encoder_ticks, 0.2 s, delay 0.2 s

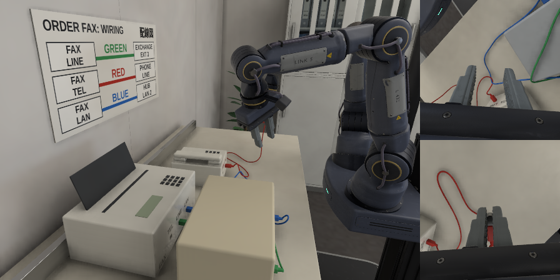R joints -67 36 -80 103 26 61 37, 450 -177 167, 15 11 -98, -83 -53 -18, 7. L joints -20 20 -45 79 12 99 116, 408 298 242, -21 -39 -90, 63 65 -43, 35. Torso joints 418. Base. Camera 373 1021 492, 24 -91 -34, -97 -26 2
1288,2455,1143,3217,2346,2738,2474,7,1815,2274,1536,2945,2186,3179,3368,35,418,0,0,2048

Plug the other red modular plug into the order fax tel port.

1228,2413,1197,3203,2384,2717,2420,0,1817,2299,1528,2904,2292,3230,3531,35,417,0,0,2048
